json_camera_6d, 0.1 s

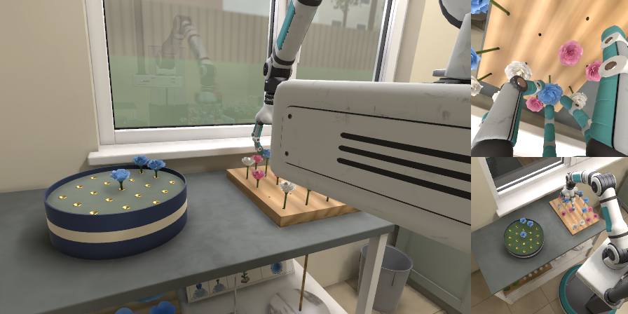R 108 -24 900, -8 95 29, -100 -8 -2, 38, tips 0 -26 147, 108 -35 133, 16 23 147, -16 22 146, -107 -35 134. Base. Camera 347, 3 -96 -28
{"arm": {"position": [0.108, -0.024, 0.900], "rotation": [-0.007, 0.290, -0.957, -0.997, -0.075, -0.015], "gripper": 0.038, "thumb": [0.000, -0.026, 0.147], "index": [0.108, -0.035, 0.133], "middle": [0.016, 0.023, 0.147], "ring": [-0.016, 0.022, 0.146], "little": [-0.107, -0.035, 0.134]}, "base": [0.000, 0.000, 0.000]}

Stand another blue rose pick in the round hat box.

{"arm": {"position": [0.110, -0.037, 0.896], "rotation": [-0.007, 0.290, -0.957, -0.997, -0.075, -0.015], "gripper": 0.023, "thumb": [0.000, -0.020, 0.145], "index": [0.102, -0.033, 0.137], "middle": [0.013, 0.018, 0.145], "ring": [-0.014, 0.019, 0.145], "little": [-0.101, -0.033, 0.139]}, "base": [0.000, 0.000, 0.000]}
